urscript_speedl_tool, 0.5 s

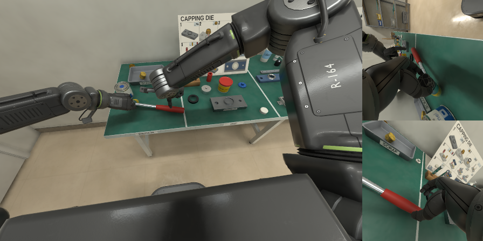R -37 407 373, 0 100 0, 23 0 97, 51, tips 12 7 105, 19 71 105, 6 71 105, -9 34 55, -18 33 50. L -227 417 352, -4 76 65, -99 -12 8, 19, tips 13 -16 104, 13 -58 105, 5 -37 53, -9 -35 48, -18 -35 43. Base. Camera 488, 0 84 55, 100 0 0

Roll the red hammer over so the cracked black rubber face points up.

speedl(in_tool([0.000, 0.000, 0.000, 0.00, 0.00, 0.00]), a=5) # right
rq_move(91) # right
set_thumb([0.000, 0.000, 0.000]) # right
set_index([0.000, 0.000, 0.000]) # right
set_middle([0.000, 0.000, 0.000]) # right
set_ring([0.000, 0.000, 0.000]) # right
set_little([0.000, 0.000, 0.000]) # right
speedl(in_tool([-0.026, 0.000, 0.001, 0.00, 0.09, 0.06]), a=5) # left
rq_move(243) # left
set_thumb([0.000, 0.000, 0.000]) # left
set_index([0.000, 0.000, 0.000]) # left
set_middle([0.000, 0.000, 0.000]) # left
set_ring([0.000, 0.000, 0.000]) # left
set_little([0.000, 0.000, 0.000]) # left
set_base([0.000, 0.000, 0.000])
